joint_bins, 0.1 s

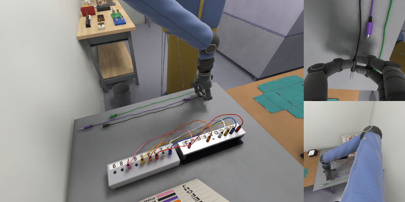R joints 96 7 -125 115 -46 -6 -15, 513 124 35, -8 15 -98, -88 -47 0, 5, tips 0 -15 159, 15 13 159, -15 12 160. Torso joints 788. Base. Camera 1154 -40 652, -66 -17 -73, -19 98 -5

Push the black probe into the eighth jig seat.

128 136 131 128 131 131 141 0 128 128 128 128 128 128 128 128 128 130 128 128 128
